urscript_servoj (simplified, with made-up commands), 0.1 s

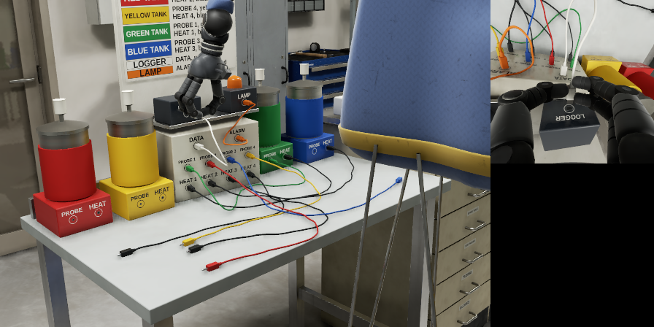R joints 99 43 -112 101 -60 -3 66, 841 -223 254, 22 13 -97, 13 98 17, 6, tips 0 -17 158, 15 9 161, -15 14 160. Torso joints 862. Base. Camera -270 896 575, 62 -73 -28, -77 -64 -3
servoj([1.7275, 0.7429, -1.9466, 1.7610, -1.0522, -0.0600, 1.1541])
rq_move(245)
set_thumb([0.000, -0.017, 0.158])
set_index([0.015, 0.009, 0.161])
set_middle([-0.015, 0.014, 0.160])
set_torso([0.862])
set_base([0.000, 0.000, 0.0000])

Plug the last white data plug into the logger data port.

servoj([1.7310, 0.7274, -1.9510, 1.7481, -1.0695, -0.0617, 1.1544])
rq_move(255)
set_thumb([0.000, -0.010, 0.155])
set_index([0.015, 0.002, 0.157])
set_middle([-0.015, 0.006, 0.157])
set_base([0.000, 0.000, -0.0002])
